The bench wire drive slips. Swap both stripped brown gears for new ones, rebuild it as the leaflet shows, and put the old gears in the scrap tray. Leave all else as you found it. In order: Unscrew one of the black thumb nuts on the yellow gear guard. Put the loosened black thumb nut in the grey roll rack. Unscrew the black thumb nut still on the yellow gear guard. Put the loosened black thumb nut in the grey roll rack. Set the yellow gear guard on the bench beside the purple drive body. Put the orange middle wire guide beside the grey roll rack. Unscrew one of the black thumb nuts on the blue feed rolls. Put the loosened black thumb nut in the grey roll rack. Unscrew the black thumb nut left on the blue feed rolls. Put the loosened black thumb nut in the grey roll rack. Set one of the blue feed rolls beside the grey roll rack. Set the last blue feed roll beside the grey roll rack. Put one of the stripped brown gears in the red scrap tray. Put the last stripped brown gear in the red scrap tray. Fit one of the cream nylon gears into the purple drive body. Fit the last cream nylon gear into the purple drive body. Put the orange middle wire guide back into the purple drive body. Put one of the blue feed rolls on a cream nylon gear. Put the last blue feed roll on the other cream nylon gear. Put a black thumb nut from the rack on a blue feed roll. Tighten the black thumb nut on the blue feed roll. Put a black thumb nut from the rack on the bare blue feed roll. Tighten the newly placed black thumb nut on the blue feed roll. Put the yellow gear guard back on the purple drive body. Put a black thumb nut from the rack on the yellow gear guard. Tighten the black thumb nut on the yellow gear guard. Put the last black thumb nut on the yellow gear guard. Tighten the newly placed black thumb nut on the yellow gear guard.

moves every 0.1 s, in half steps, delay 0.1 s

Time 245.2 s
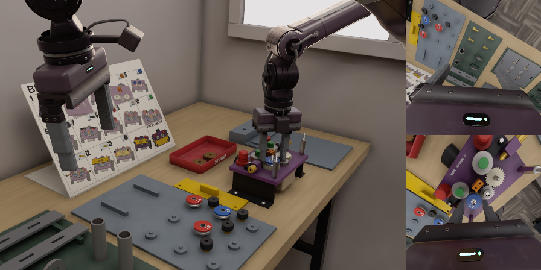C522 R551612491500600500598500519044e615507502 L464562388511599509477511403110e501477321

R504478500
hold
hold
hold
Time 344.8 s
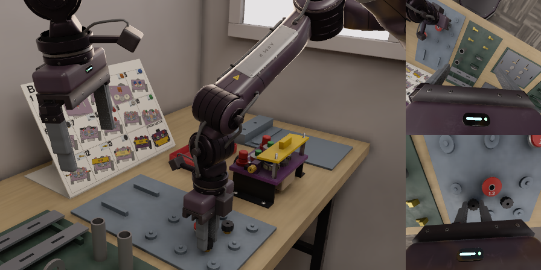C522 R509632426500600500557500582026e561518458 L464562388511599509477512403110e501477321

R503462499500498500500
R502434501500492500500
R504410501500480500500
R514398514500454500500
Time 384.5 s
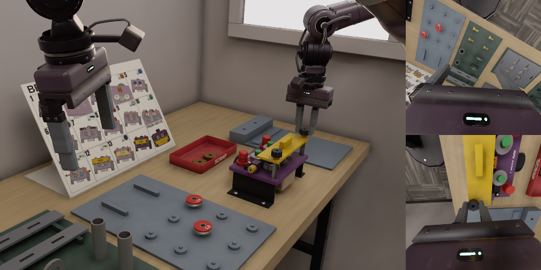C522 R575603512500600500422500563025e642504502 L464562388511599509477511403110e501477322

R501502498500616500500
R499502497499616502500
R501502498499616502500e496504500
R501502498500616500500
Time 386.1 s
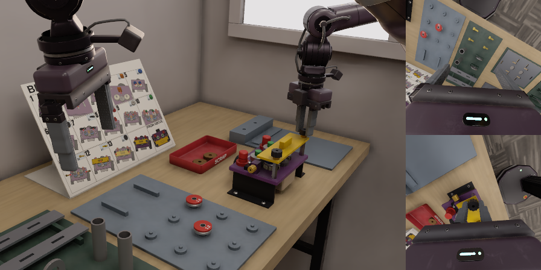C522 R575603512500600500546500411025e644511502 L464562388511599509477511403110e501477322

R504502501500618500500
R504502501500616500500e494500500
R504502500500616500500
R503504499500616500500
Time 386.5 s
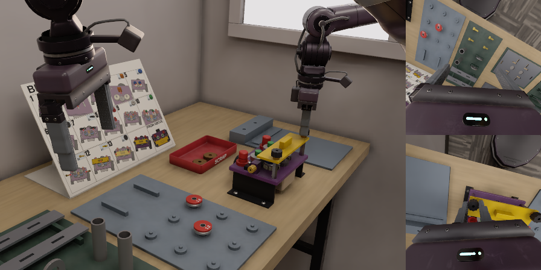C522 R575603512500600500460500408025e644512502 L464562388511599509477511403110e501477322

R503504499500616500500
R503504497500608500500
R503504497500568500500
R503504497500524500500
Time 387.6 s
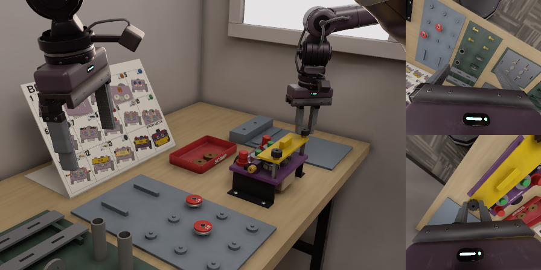C522 R575603513500600500402500481025e645514502 L464562388511599509477511403110e501477322

R503502497500496500509
R503504497500492500500
R503504497500482500500
R503502497500446500500
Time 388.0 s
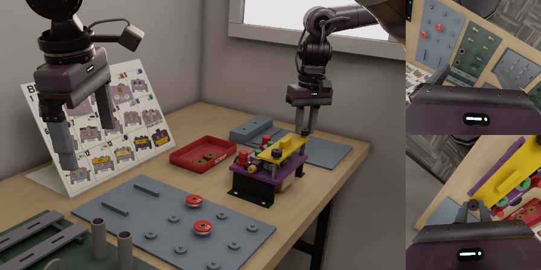C522 R575603512500600500404500473033e645514502 L464562388511599509477511403110e501477322

R503500499500408500500
R501498498500392500500
R501498498500388500500e491492501
R501496498500388500500
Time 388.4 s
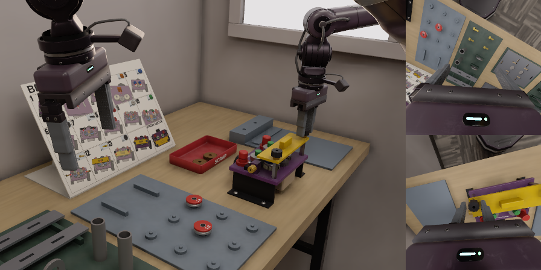C522 R575604512500600500441500419034e645514502 L464562388511599509477511403110e501477322

R501496498502390501500
R501498498502390501500
R501498498500388500500e490494503
R501498498500388500500
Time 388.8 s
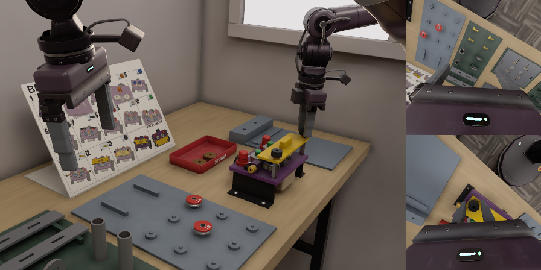C522 R575603512500600500533500406034e645512502 L464562388511599509477511403110e501477322

R501500496500390500500
R501500496502390501500e490492503 Le499502508
R501498496502388501500
R501496496500388500500
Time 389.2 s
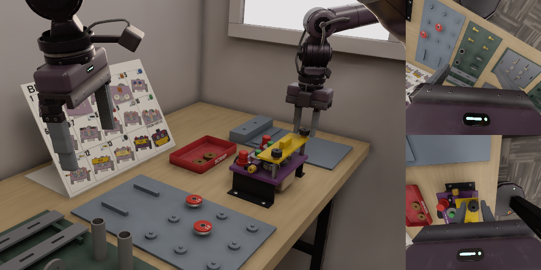C522 R575604512500600500593500464034e644511502 L464562388511599509477511403110e501477322

R503498499500388500500
R500498500500390500500
R501498498500390500500e487490501
R501498496500388500500
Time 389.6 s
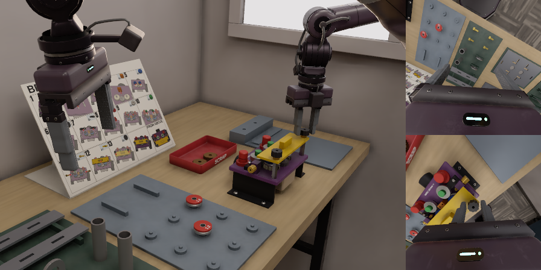C522 R575604512500600500593500537034e644511502 L464562388511599509477511403110e501477322

R501498498502388501500
R501498498500390500500
R501498498500390500500e487490501
R503500499499388502500
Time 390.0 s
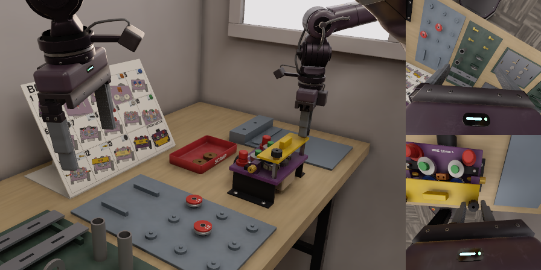C522 R575603512500600500533500595034e643509502 L464562388511599509477511403110e501477322

R503500499499388502500
R503500499500390500500
R501498496500390500500e487486501
R501496496500388500500
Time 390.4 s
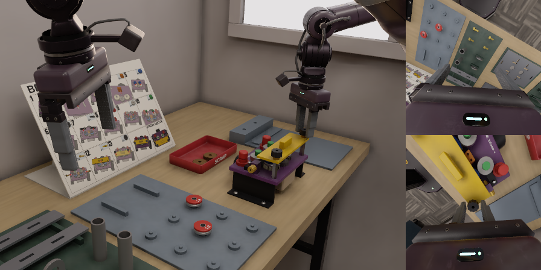C522 R575604512500600500450500586034e643508502 L464562388511599509477511403110e501477322

R503496497500396500500
R503498497500436500500
hold
hold
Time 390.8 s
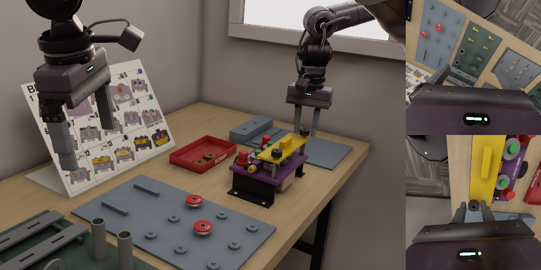C522 R575603512500600500409500542034e643506502 L464562388511599509477511403110e501477322

hold
R501498498500502500486
R501498498500504500500
R503500499500508500500
R503500499500518500500
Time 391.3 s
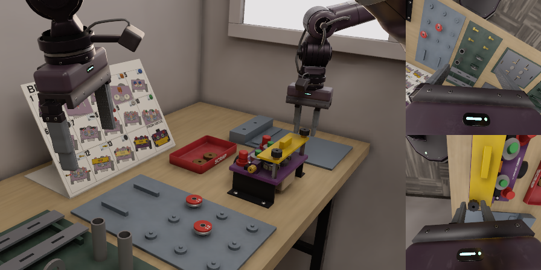C522 R575604512500600499410500544033e643506502 L464562388511599509477511403110e501477322

R501498498500554500500
R501498498500592500500
R501498498500608500500
R501500498500612500500e493502501
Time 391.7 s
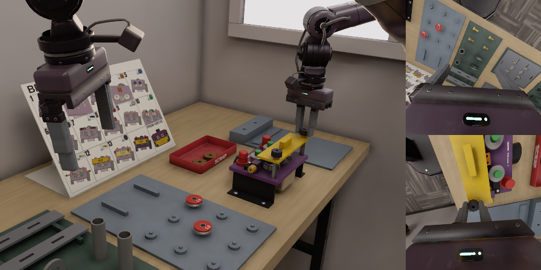C522 R575604512500600499435500576024e643507502 L464562388511599509477511403110e501477322

R501500498500612500500
R501500498500612500500
R500500500500612500500
R500500500500610500500
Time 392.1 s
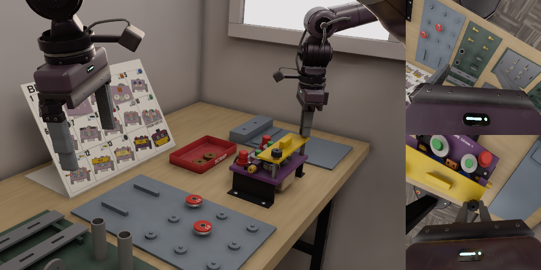C522 R575604512500600500515500599024e644509502 L464562388511599509477511403110e501477322

R500500500500610500500e491500501
R500500500500612500500
R502500501500612500500
R502500501500612500500
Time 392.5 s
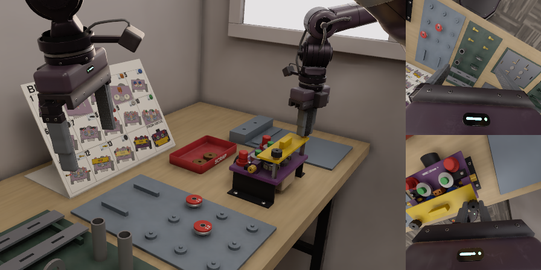C522 R575604512499600500590500544024e644510502 L464562388511599509477511403110e501477322

R502500501500612500500
R502500501500612500500e493500501
R502500501500612500500
R503498499500612500500
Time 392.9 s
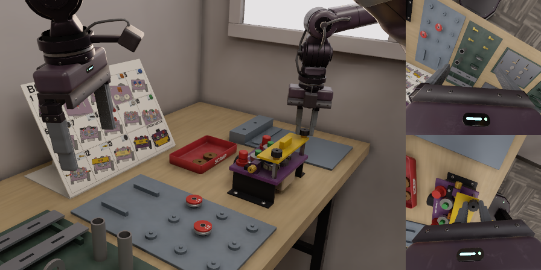C522 R575604512500600500596501471024e645511502 L464562388511599509477511403110e501477322

R502498501500610500500
R502498501498610499500
R503498499500612500500e493502501
R503498499500612500500
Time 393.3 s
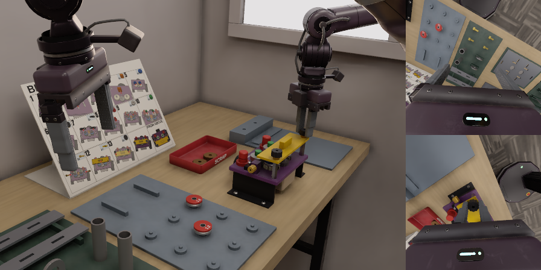C522 R575604512500600500540500409024e645513502 L464562388511599509477511403110e501477322

R503500497500610500500
R503500497500610500500
R503500497500612500500e493500501 Le499502508
R503500497500612500500
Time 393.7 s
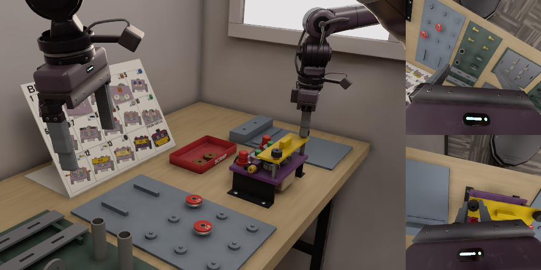C522 R575604512500600500457500410024e645514502 L464562388511599509477511403110e501477322

R503500497500610500500
R503500497500604500500
R503500497500564500500
R501500496500522500500
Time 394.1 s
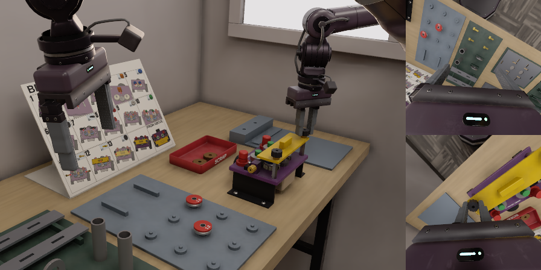C522 R575604512500600500404500472024e645515502 L464562388511599509477511403110e501477322

hold
hold
R503500497500496500515
R503500497500494500510
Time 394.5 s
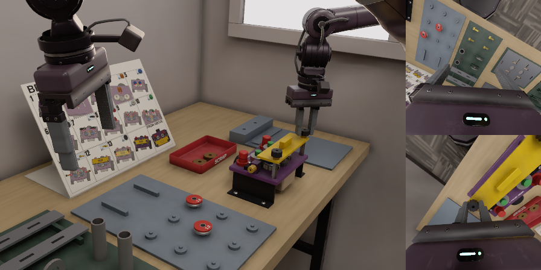C522 R575604512500600500402500481024e645515502 L464562388511599509477511403110e501477322

R503500497500492500500
R503500497500482500500
R503500497500444500500
R503500497500406500500e492492503
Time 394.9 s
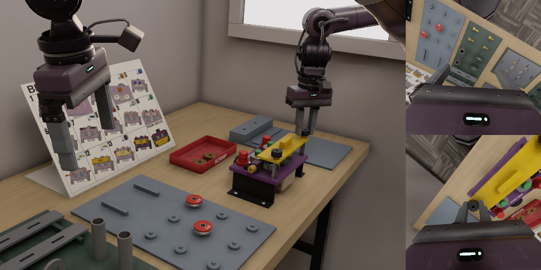C522 R575604512500600500403501474024e645515502 L464562388511599509477511403110e501477322

R503500497500390500500
R503500499500386500500
R503500499500386500500
R501498498500388500500e490492503 Le501500509
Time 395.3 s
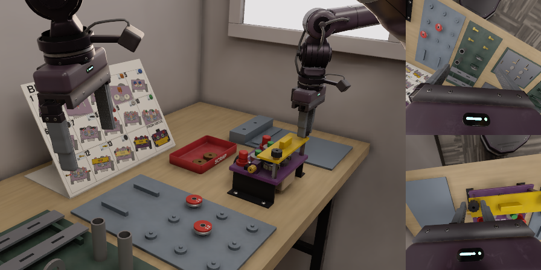C522 R575604512500600500450500413034e645514502 L464562388511599509477511403110e501477322

R501498498500390500500
R500498500500388500500
R501498498500388500500
R501498496500390500500e491492501
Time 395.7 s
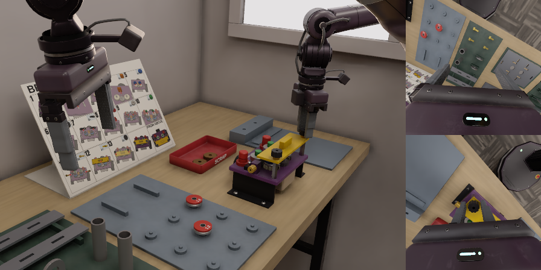C522 R575604513500600500533500406034e645513502 L464562388511599509477511403110e501477322

R501498496500390500500
R499498497500388500500
R501498498500388500500
R501498498500390500500e495492502
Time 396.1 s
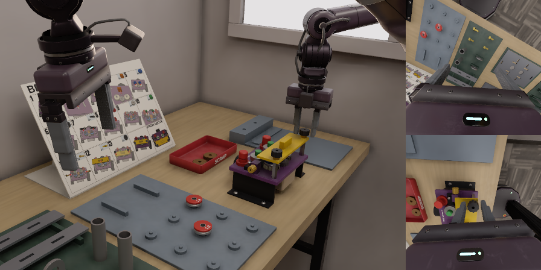C522 R575604512500600500593500464034e644512502 L464562388511599509477511403110e501477322

R501498496499390502500
R501498496499388502500
R501498498502388501500e491490501
R501498498502388501500
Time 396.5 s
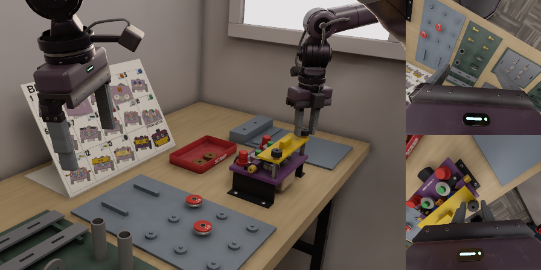C522 R575604512500600499583500556034e644510502 L464562388511599509477511403110e501477322

R501498498500390500500
R503500497500390500500
R503500499500388500500e493490501
R501498498500388500500
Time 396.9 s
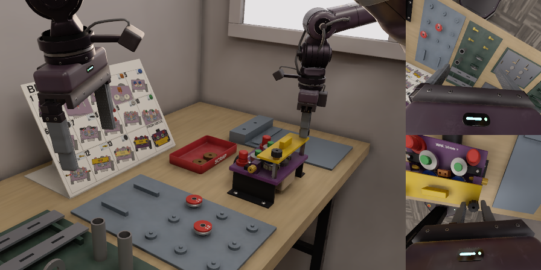C522 R575604512500600500522500598034e644509502 L464562388511599509477511403110e502477322

R501498498500390500500
R501498496500390500500
R501498498500388500500e487488501
R501498498500396500500
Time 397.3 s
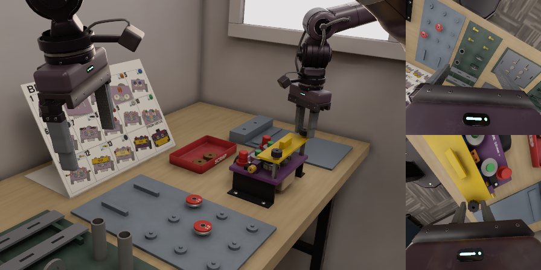C522 R575604512500600500441500580034e643508502 L464562388511599509477511403110e501477322

R501498498500436500500
hold
R503498499
hold
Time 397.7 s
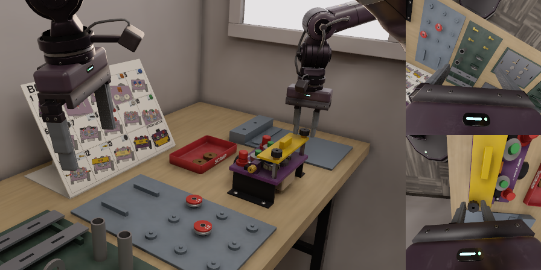C522 R575604512500600500409500542034e642506502 L464562388511599509477511403110e501477322

hold
hold
R501498498500502500486
R501498498500504500500
R501498498500508500500
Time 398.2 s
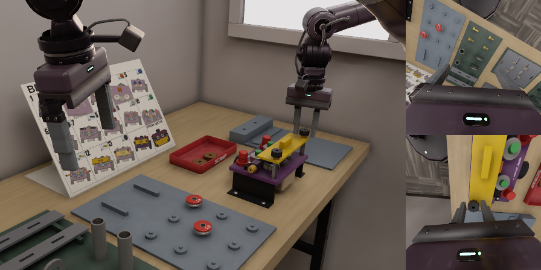C522 R575604512500600500410500543034e642506502 L464562388511599509477511403110e501477322

R503498497500518500500
R503498497500554500500
R503498497502592501500
R503498499502608501500e497504501
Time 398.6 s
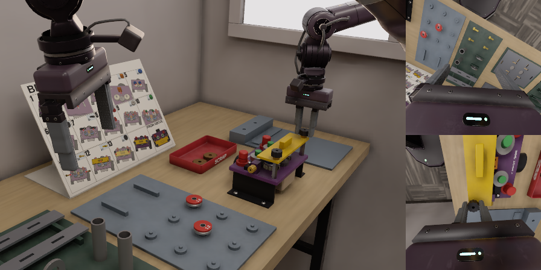C522 R575604512500600499421501561026e643507502 L464562388511599509477511403110e501477322

R501498498500610500500
R501498498500612500500
R501498498500612500500
R501498498500612500500e497500501
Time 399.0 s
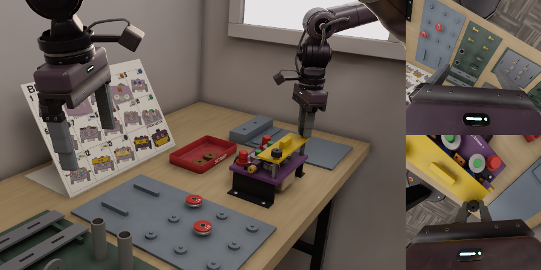C522 R575604512500600500493500600026e643509502 L464562388511599509477511403110e501476322

R501498498500610500500
R503498499500610500500
R503498499500612500500
R503498499500612500500
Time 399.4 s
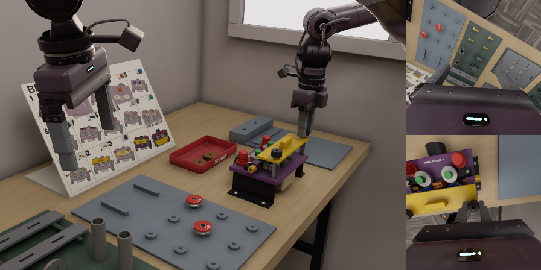C522 R575604512500600500571500570026e644510502 L464562388511599509477511403110e501477322

R503498499500612500500e491502501
R503498499500612500500
R501498498500610500500
R501498498500610500500
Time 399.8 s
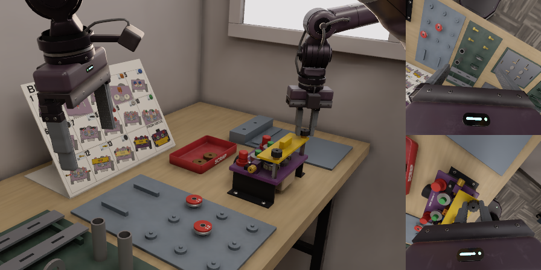C522 R575604512500600500598500481026e644511502 L464562388511599509477511403110e501476322

R501498498500612500500
R503498497500612500500e493500501 Le499500508
R503498497500610500500 Le495508507
R503498499500610500500
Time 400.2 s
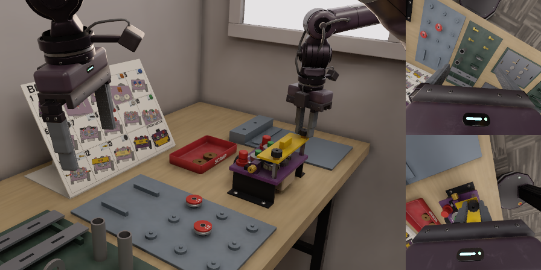C522 R575604512500600500550500413026e645512502 L464562388511599509477511403110e501477322

R503498499500612500500
R503498499500612500500
R503496499500612500500e492502503
R503498499500612500500
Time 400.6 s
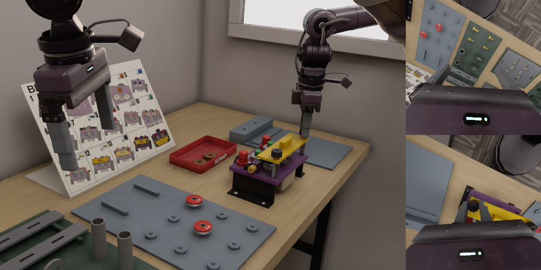C522 R575604512500600500477500403026e645514502 L464562388511599509477511403110e501477322

R503498499500610500500
R503498499500610500500
R503498499500604500500e492500503
R503498499500564500500
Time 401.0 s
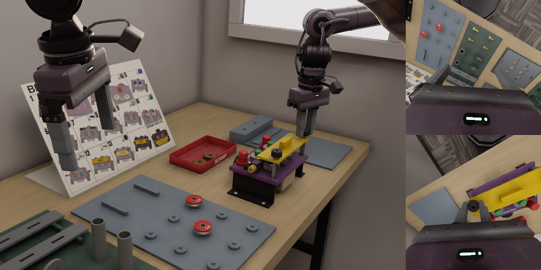C522 R575604512500600500411500454026e645515502 L464562388511599509477511403110e501477322

R503498499500522500500
hold
hold
R503498499500496500514
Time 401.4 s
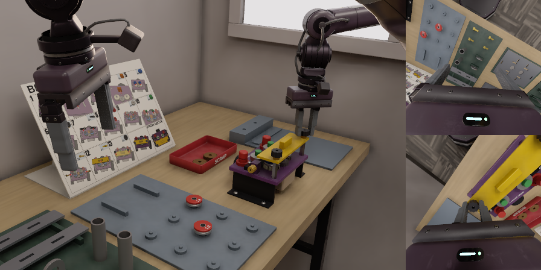C522 R575604512500600500402500481026e645514502 L464562388511599509477511403110e501477322

R504498500500494500508
R504498500500492500500
R503498499500482500500
R501498496500446500500
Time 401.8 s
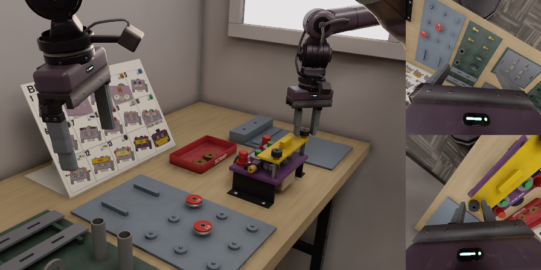C522 R575604513500600500403500476040e645514502 L464562388511599509477511403110e501477322

R499498497500412500500
R499498497500398500500
R499498497500394500500e490492503
R501498498500392500500
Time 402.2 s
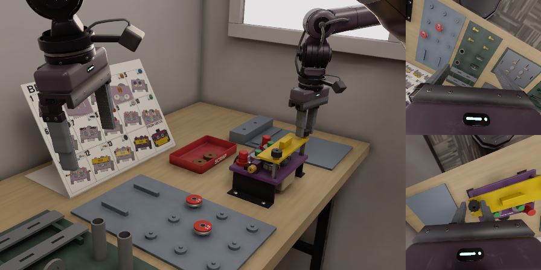C522 R575604513500600500431500428034e645514502 L464562388511599509477511403110e501477322

R501498498500394500500
R501500498500394500500
R501498498500394500500
R503498499500394500500e493490501 Le499500508
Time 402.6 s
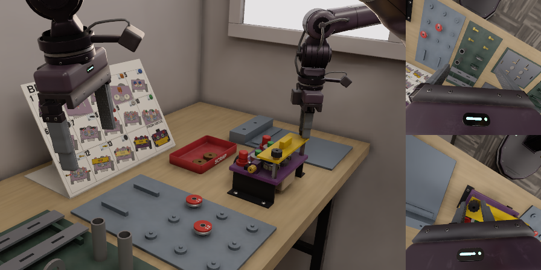C522 R575604513500600500516500401034e644513502 L464562388511599509477511403110e501477322

R503498497500392500500
R501498498502394501500
R501498496500394500500
R501498496500394500500
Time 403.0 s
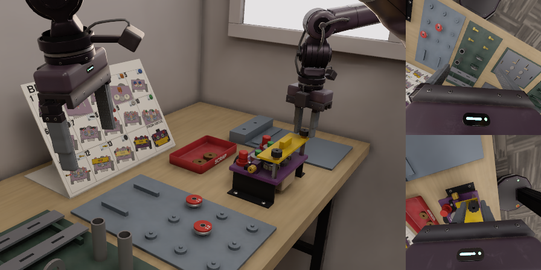C522 R575604513500600500577500437034e644512502 L464562388511599509477511403110e501477322

R501498498500394500500e491490501
R501500498500394500500
R501498498500394500500
R501498496500394500500
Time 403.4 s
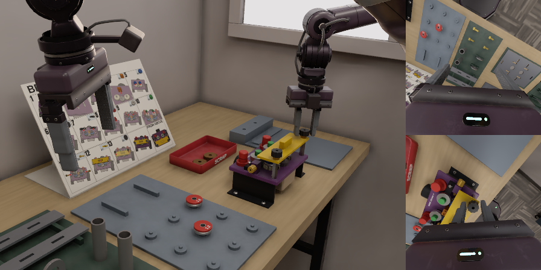C522 R575604513500600500599500514034e644511502 L464562388511599509477511403110e501477322

R501498498499400502500
R501498498499438502500e491492501
hold
hold
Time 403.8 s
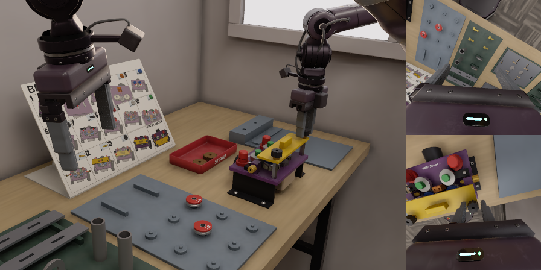C522 R575604512500600499569501573034e644510502 L464562388511599509477511403110e501477322

hold
R503498497502502501486
R503498497502504501500
R501498498500508500500
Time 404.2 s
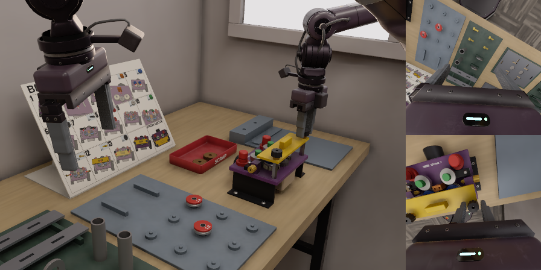C522 R575604512500600500569500573034e644509502 L464562388511599509477511403110e501477322

R501498498500518500500
R503498499500550500500
R503498499500582500500
R503498499500596500500
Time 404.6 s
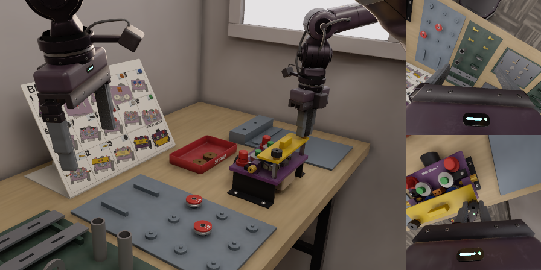C522 R575604512500600500582500558025e644510502 L464562388511599509477511403110e501477322

R502500501500598500500
R502500501500598500500e493500501
R503500499500598500500
R503500499500598500500
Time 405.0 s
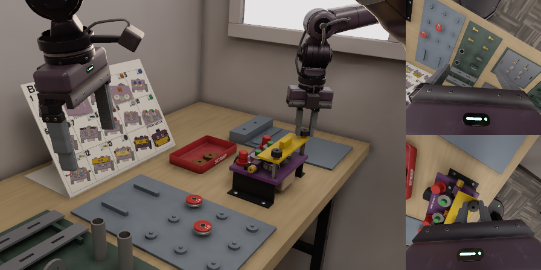C522 R575604512500600500599500487024e644511502 L464562388511599509477511403110e501477322

R503500499500600500500
R503500499500600500500
R502500501500594500500e493500501
R502498501500570500500
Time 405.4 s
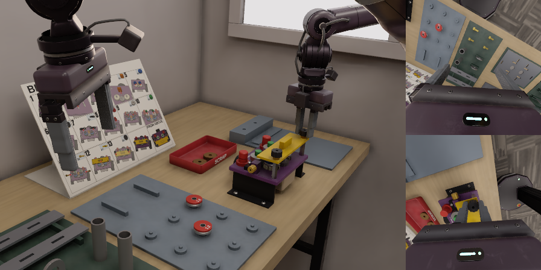C522 R575604512500600500562500422024e645513502 L464562388511599509477511403110e501477322

R502498501500548500500
R502498501500538500500
R502498501500536500500
R502498501500536500500
